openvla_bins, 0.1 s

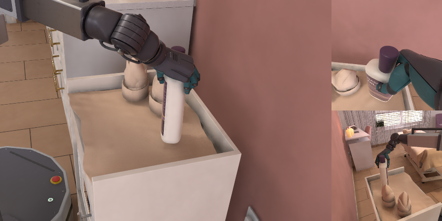R 30 -81 990, -3 47 88, 100 1 2, 53, tips 15 9 123, 21 78 123, 3 77 123, -13 75 119, -27 72 108. Camera 708, 7 -82 -57

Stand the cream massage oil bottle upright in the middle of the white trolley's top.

128 128 128 128 128 128 106 128 128 128 128 128 128 128 128 128 128 128 128 128 128 128
